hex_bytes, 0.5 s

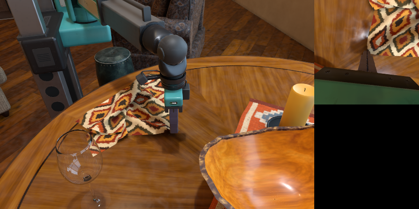R 24 544 571, 0 100 1, 3 -1 100, 2. Camera 580, -3 62 79, 100 5 0

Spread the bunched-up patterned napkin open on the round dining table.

3DFA135D481E807436F94
